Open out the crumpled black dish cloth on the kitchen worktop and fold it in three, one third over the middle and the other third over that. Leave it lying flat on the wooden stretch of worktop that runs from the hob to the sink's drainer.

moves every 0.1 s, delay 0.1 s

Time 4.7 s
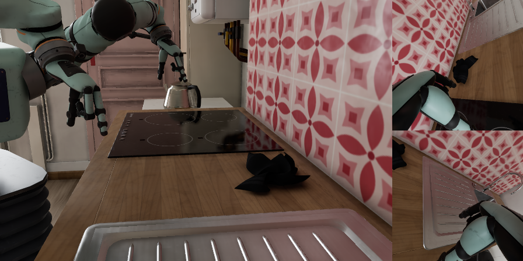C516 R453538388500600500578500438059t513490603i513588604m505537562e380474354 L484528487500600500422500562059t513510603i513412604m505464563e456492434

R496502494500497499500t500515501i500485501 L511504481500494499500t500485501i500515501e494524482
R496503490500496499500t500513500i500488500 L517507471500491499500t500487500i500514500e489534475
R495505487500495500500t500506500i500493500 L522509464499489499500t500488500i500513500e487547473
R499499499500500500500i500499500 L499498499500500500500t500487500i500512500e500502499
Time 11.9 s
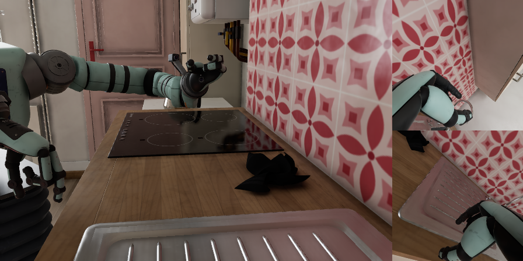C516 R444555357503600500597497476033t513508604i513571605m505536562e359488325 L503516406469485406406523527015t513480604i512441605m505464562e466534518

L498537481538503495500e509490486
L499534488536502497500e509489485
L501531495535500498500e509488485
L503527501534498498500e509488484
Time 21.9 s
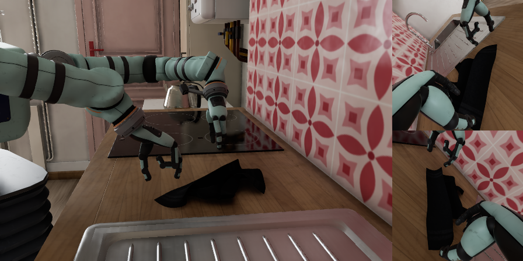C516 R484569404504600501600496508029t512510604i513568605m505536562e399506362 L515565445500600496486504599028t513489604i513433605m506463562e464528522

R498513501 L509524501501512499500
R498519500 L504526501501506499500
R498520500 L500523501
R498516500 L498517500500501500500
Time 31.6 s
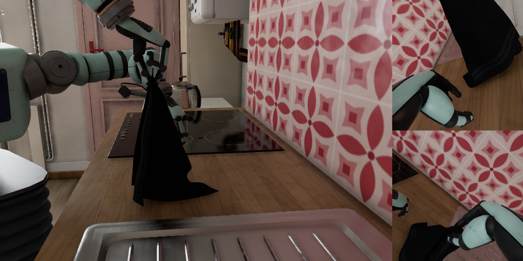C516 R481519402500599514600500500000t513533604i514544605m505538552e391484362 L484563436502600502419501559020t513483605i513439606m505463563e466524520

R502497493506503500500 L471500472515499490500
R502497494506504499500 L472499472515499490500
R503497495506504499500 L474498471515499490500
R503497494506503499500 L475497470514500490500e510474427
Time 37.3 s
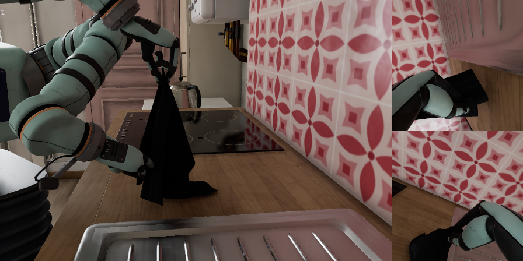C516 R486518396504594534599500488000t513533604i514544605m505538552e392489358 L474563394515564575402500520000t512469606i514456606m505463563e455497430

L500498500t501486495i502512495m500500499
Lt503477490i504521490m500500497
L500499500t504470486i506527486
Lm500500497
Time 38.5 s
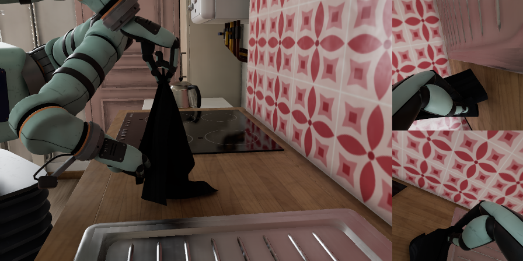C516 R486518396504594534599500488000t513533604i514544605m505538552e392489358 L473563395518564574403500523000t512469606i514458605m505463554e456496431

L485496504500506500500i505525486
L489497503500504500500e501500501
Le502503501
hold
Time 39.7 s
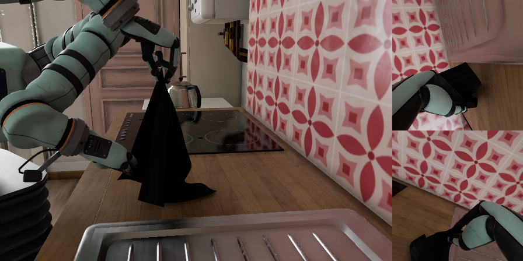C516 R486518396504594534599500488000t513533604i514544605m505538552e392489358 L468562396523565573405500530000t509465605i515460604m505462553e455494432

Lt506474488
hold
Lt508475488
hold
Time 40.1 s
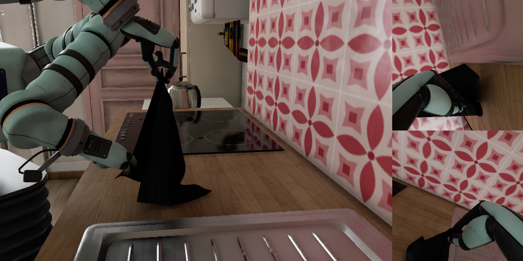C516 R486518396504594534599500488000t513533604i514544605m505538552e392489358 L468562396523565573405500530000t504461602i516465603m505462553e455494432

hold
Lt512480491
hold
Lt512482493i503514491
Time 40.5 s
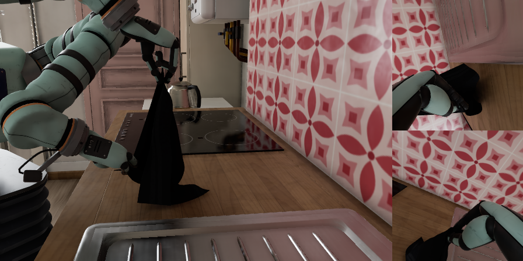C516 R486518396504594534599500488000t513533604i514544605m505538552e392489358 L468562396523565573405500530000t503456600i516470600m505462552e455494432

Lt512483493i503512492
hold
hold
hold
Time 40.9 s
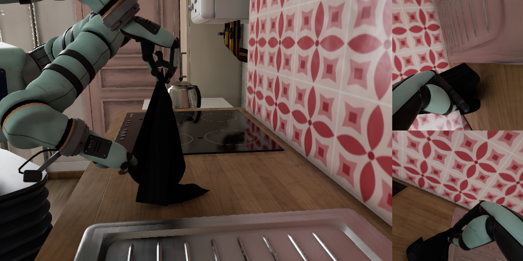C516 R486518396504594534599500488000t513533604i514544605m505538552e392489358 L468562396523565573405500530000t503454600i518476597m505461552e455494432

Li501505497
hold
Lt510489495
Li501505496
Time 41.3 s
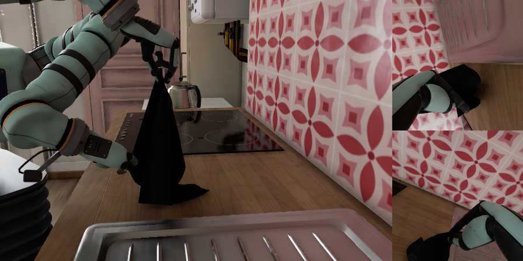C516 R486518396504594534599500488000t513533604i514544605m505538552e392489358 L468562396523565573405500530000t506450598i518476597m505460553e455494432

Lt508491496
hold
Li500502499
hold
hold
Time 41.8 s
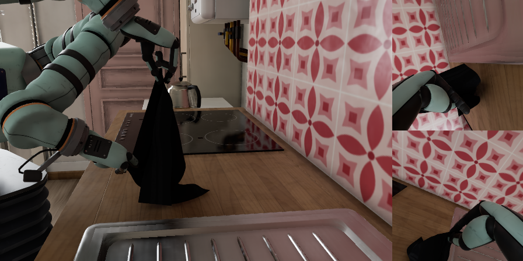C516 R486518396504594534599500488000t513533604i514544605m505538552e392489358 L468562396523565573405500530000t507450599i518478595m505460553e455494432

hold
hold
hold
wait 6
R499498501499500500500 L498498504500503500500
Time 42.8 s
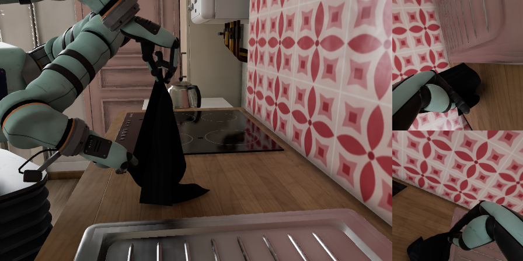C516 R486518396504594534599500488000t513533604i514544605m505538552e392489358 L468562396523565573405500530000t507450599i518478595m505460553e455494432

R499498501498499500500 L498497508499506501500
R498498501498499500500 L500495514498510502500
R498498501497499500500 L501494520497514503500
R498498502496498500500 L501493523497517503500
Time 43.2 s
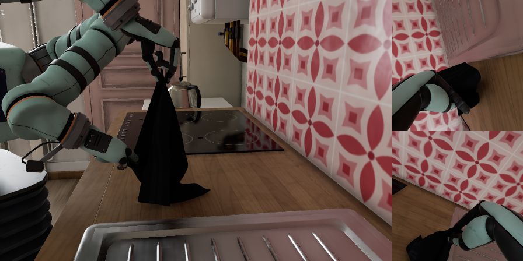C516 R486518396504595531599500490000t513533604i514544605m505538552e392488359 L469561401532567567411498545000t507449599i518478595m505460553e461492441

R498498502496498501500 L502492524497517504500e525509542
R498499502497499501500 L503492524498517505500
R498499502497498500500 L505491523498517505500
R497499502496498500500 L505491522499517505500
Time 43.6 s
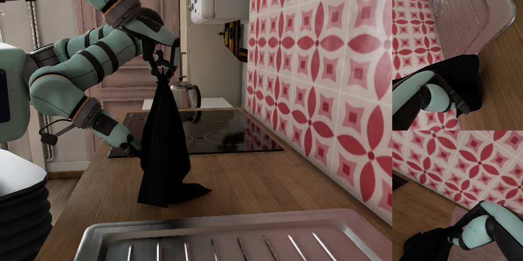C516 R486518396502596526600500492000t513533604i514544605m505538552e393488361 L471558411544573553426495567000t509450599i518478595m505460553e471495462

R496499502496498500500 L504491522500517506500
R496498502497498500500 L505489521500517506500i501503498m500502500
R495498502497498501500 L506489521500517506500
R495499502497498501500 L506489521501517506500
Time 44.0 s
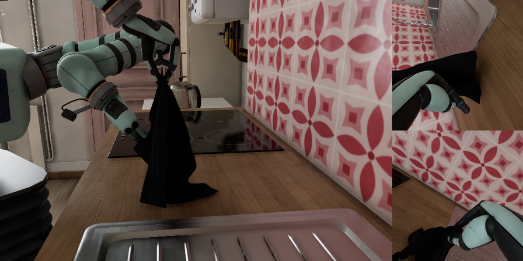C516 R485518397501598521600500496000t513533604i514544605m505538552e393486363 L474554420549577540447490584000t509450599i518477596m505460553e475501486

R495499502497498500500 L506488520501517506500
R495499502497498500500 L506487519502517506500
R494499503497498500500 L506486518503517506500
R494499503497499500500 L506486518503518507500
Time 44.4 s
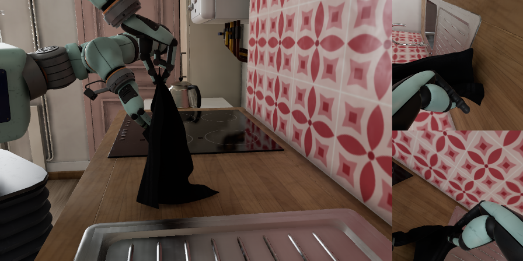C516 R484519398500599516600500499000t513533604i514544605m505538552e392485363 L477550429551581529472483595000t508450599i518477596m505460553e469500508

R493498503497499500500 L506485517504518506500
R493498504498498501500 L505484517504517505500
R493499504498498501500 L504485516504517505500
R492500505497498500500 L504485515505517505500
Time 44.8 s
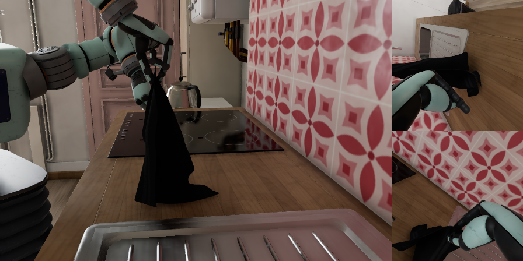C516 R482519400499599513600501501000t512533604i514544605m505538552e392484363 L480544436550584520500477597000t508450599i518478596m505460553e460497522

R492499505497498500500 L504484516506517505500
R491499505498499501500 L503483515507517504500t504513506i496481510
R490499506498499501500 L502483515507517503500t504514505i497480510m500503504
R490499507497498501500 L501483515507517502500t503512504m500503506
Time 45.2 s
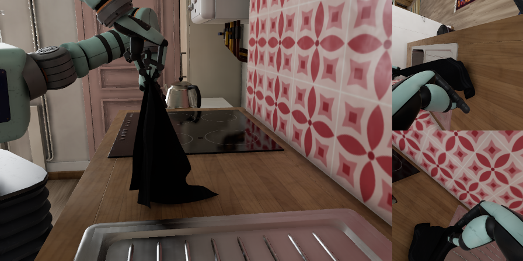C516 R479519403498600508600502503000t512533604i514544605m505538552e391482363 L482537443549586515526469591000t507456602i517471599m505461554e455496528

R489498507 L499483514507517502500t504508502i499485506m500502506
R488499507498499500500 L498483514508517501500i500490504m500500505
R488499507497499501500 L498482513508517500500t504505502i500493503m500500503
R487499508497499501500 L496481513508517500500
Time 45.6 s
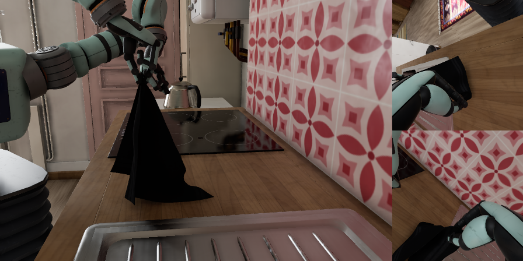C516 R475519405497600505600503505000t512533604i514544605m505538552e389480363 L482531448551585511547462579000t507459602i516464603m505463560e453495529

R487499509498499501500 L495481514507517499500i500493502
R486499510498499501500 L494481513507517498500i500494502m500500501
R486499509498500501500 L493482512507516498500t504501500i501497502m500500499
R488499507498500501500 L494486509505512498500t503501500m500500498
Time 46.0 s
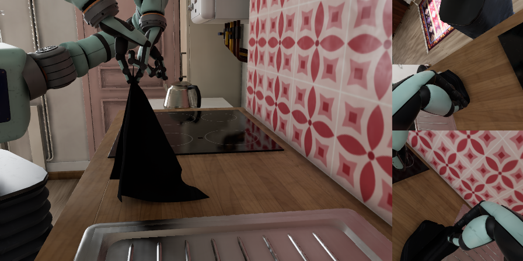C516 R470520409496600501600504506000t512533604i514544605m505538552e388477363 L480523454554584505565454560000t507459602i516464603m505463562e452494529

R491498505 L495490506504508498500m500500497
Lt502504501i500495502m500500499
L498497500
Lm500501501
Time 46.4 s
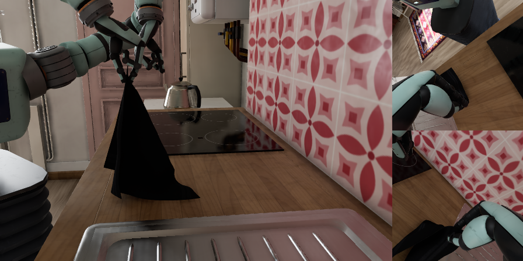C516 R467520411495600500600505506000t512533604i514544605m505538552e387475364 L479520456556582503570450551000t508460601i517463604m505463559e452494529

R498499500 Lt502502501i501496501
Li501497501
Lt502500500i501498501m500500499
hold
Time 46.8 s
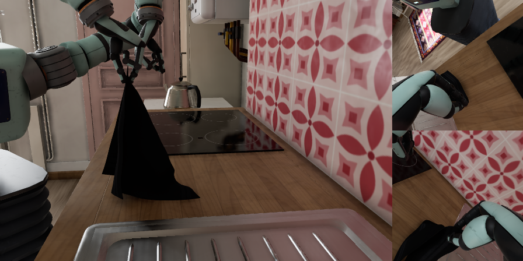C516 R467520411495600500600505506000t512533604i514544605m505538552e387475364 L479520456557582503570450551000t508460601i517462604m505464560e452494529

Lm500500498
L498498500
Lt502501501
Li500498501
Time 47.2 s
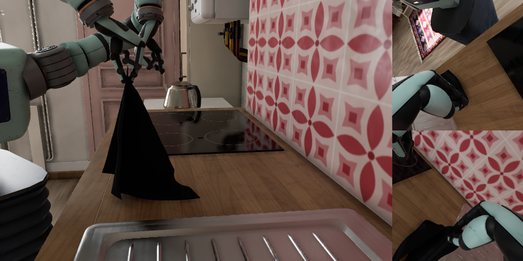C516 R467520411495600500600505506000t512533604i514544605m505538552e387475364 L479520456557582504570450551000t508459601i518462604m505464558e452493529

Lt502502501
hold
Li500498501m500500501
hold
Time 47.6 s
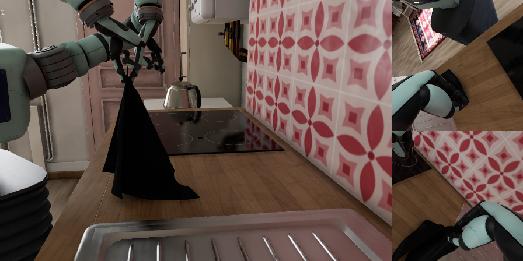C516 R467520411495600500600505506000t512533604i514544605m505538552e387475364 L479520456557582504570450551000t508460601i517461604m505464558e452493529

hold
Lt502500500i501499500
Lm500500499
Lt502501500
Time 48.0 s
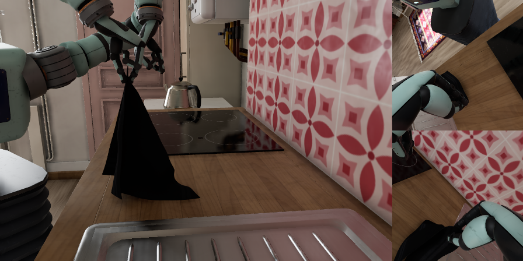C516 R467520411495600500600505506000t512533604i514544605m505538552e387475364 L479520456557582504570450551000t508460601i518462604m505464559e452493529

hold
hold
hold
Lm500499499
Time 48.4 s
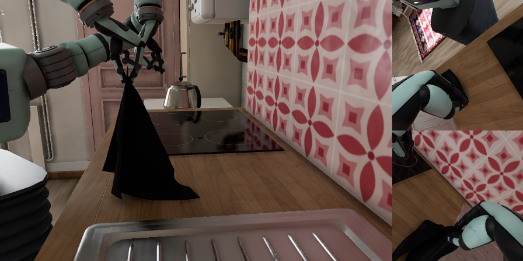C516 R467520411495600500600505506000t512533604i514544605m505538552e387475364 L479520456557582504570450551000t509460601i518462604m505464558e452493529

hold
hold
hold
hold
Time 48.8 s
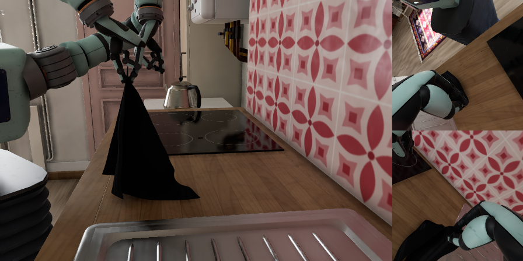C516 R467520411495600500600505506000t512533604i514544605m505538552e387475364 L479520456557582504570450551000t509460601i518462604m505463557e452493529

hold
hold
hold
hold
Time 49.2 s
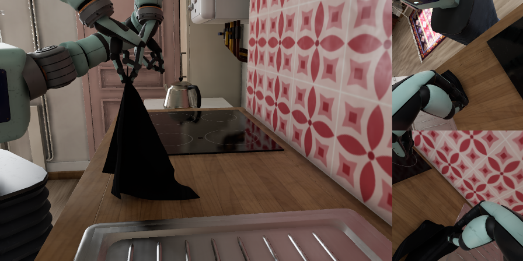C516 R467520411495600500600505506000t512533604i514544605m505538552e387475364 L479520456557582504570450551000t509460601i518462604m505463557e452493529

Li500499501
hold
hold
hold
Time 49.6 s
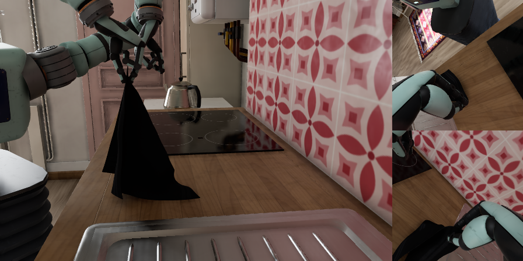C516 R467520411495600500600505506000t512533604i514544605m505538552e387475364 L479520456557582504570450551000t508460601i518462604m505463557e452493529

hold
Lt502500501
hold
hold
R498496499500501500500 L499499498500498501500t502503501i500498501m500500501
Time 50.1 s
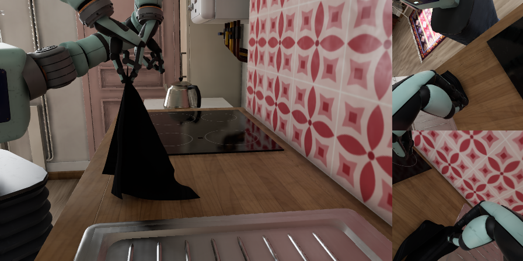C516 R467520411495600500600505506000t512533604i514544605m505538552e387475364 L479520456557582504570450551000t509460601i518462604m505463557e452493529

R497493497500503500500 L500499496500494502500t501512502i499490503m500501503
R496489495500506499500 L502499494500490503500t501521502i499480503m500500504
R495486494500509499500 L504499493500486504500t501522501i499478502m500500504
R495485492500511499500 L504500491500484504500t501515500i498483500m500500503
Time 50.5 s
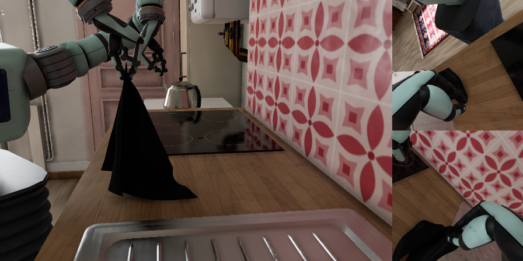C516 R467517410495600500600505499000t512533604i514544605m505538552e385472364 L480520455552585510565453559004t509473603i517449608m505463560e455494526

R495485491500511499500 L504501491499483505500t502507500i498489499
R494485490500511499500 L504501490499482505500i498496499
R494485490499512499500 L503500490499482506500i498500499
R494486489499512499500 L502500489499483506500t501500501
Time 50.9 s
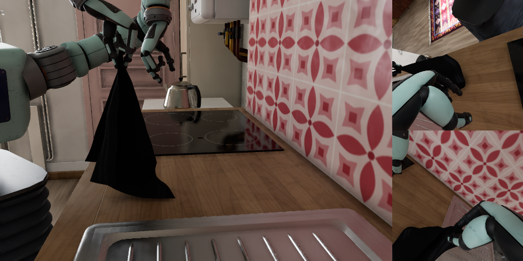C516 R465511406497600501598503482000t513533604i514544605m505538552e382468366 L482521451541589522551458575021t511484603i515437607m505463562e459494522

R494488488500512499500 L502501489498483506500i499501499e506498491
R494488488500512500500 L502501489498483506500e505498492
R494488488499513500500 L501501488498483506500t501499500i499500499e505499492
R494490487499513499500 L501501488498484506500
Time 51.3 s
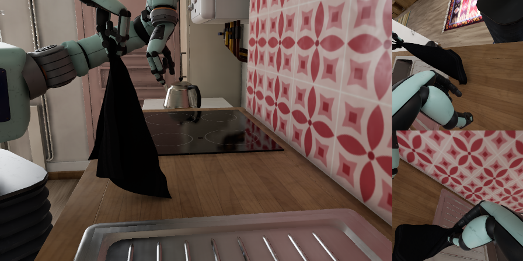C516 R463506400498600501593503464000t512533604i514544605m505538552e379464367 L483522446525593529533464587020t512484604i514438606m505463562e461493518

R493490487500513499500 L501501488497484506500i499500500
R493490486500514500500 L500502487497483506500
R493491485499514500500 L499502487496483506500
R493491485499514500500 L498501487496484506500
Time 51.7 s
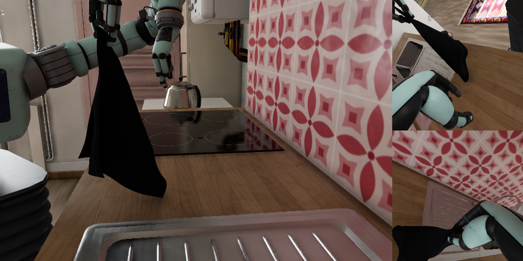C516 R461502394499600501584502445000t512533604i514544605m505538552e376461369 L484524440508595529513470594020t512483604i513438605m505463562e463494515

R493492485499514500500 L498501487496484506500
R493493484499514499500 L498502486495484507500
R493493484499515499500 L497503486495484507500
R493494484500516500500 L496503485495484506500
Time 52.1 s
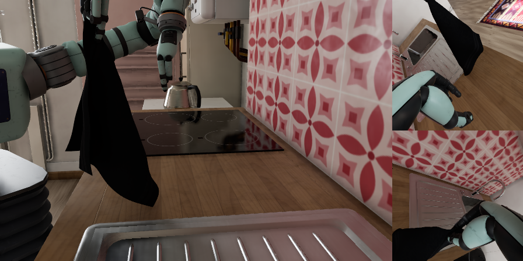C516 R459500388500600501572501430000t512533604i514544605m505538552e375459370 L483525435493597524494476597020t512483604i513438605m505464562e464494514

R493494484500516500500 L496502485494484506500
R492494484499516500500 L495502485494484507500
R492495483499516500500 L494503484494484507500
R492496483499516500500 L494503483493484506500
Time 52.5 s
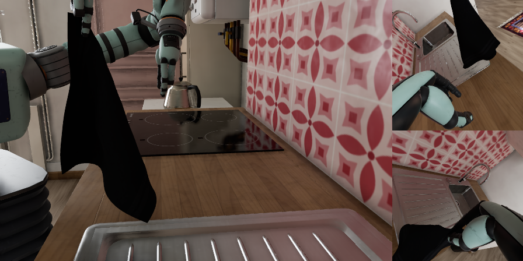C516 R456497380500600501550500413000t512533604i514544605m505538552e374458373 L481528427476597511470482594020t512483604i513438605m505464562e465495513

R492496483499516500500 L493503483492484506500
R492496483500517500500 L492503483492484506500
R492497483500518500500 L491503482492485505500
R492497482499518500500 L490503481492485505500
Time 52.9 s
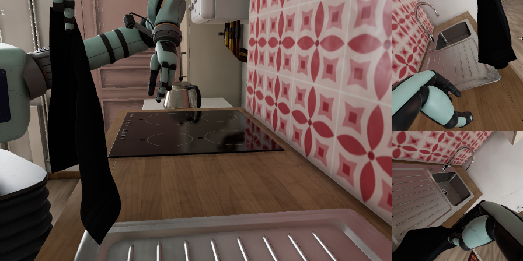C516 R454496373500600501526501403000t512533604i514544605m505538552e375458375 L478529419467594493449488585020t512483604i513438605m505464562e465496513

R492498482499518500500 L490504481491485505500
R492498483500518500500 L489504480491485505500
R492498484500518500500 L488504480491486505500
R492499485499518500500 L488504479491486505500
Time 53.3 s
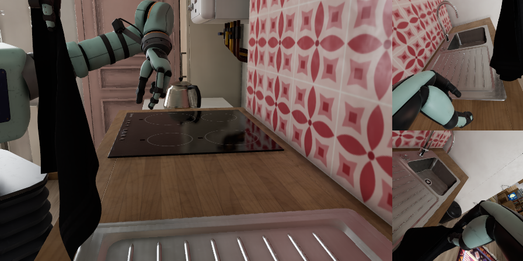C516 R451496365500600501498501400000t512533604i514544605m505538552e377459377 L474532409463589474432493573020t512483604i513438605m505464562e466497511

R492499485499518500500 L487504479491486504500
R492499485500519500500 L486504479491487504500
R492500486500518500500 L485504478491488504500
R492500488499517500500 L485504478491488503500e507500482
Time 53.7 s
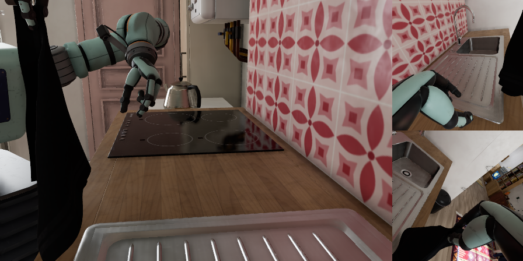C516 R448496358500600500470500405000t512533604i514544605m505538552e381463379 L469534399465582455419497558020t512483604i513438605m505464562e469498506

R493499489499516500500 L486503480492489502500e507501481
R494499492500512500500 L489501485494492502500
R495500496500508500500 L493500491495495501500
L495499496
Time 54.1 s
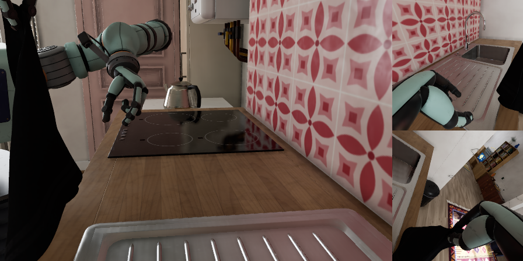C516 R447496354500600500451500413000t512533604i514544605m505538552e384466380 L465536391469575442411499546020t512483604i513438605m505464562e471499500

R497499500 L497499499499499500500
hold
hold
hold
